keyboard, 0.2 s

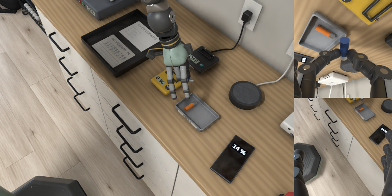R 33 471 79, -4 62 78, 99 -8 12, 126, tips 0 -75 145, 23 74 147, 0 74 147, -23 74 147. L 123 686 566, 38 91 -16, 30 4 95, 7, tips 0 15 145, 23 -83 143, 0 -10 146, -23 -84 142. Camera 784, -1 82 58, 100 1 0

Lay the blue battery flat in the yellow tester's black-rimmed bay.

L> a14 f3 w27 e13 x7 index 0 2 1 ring 0 4 2
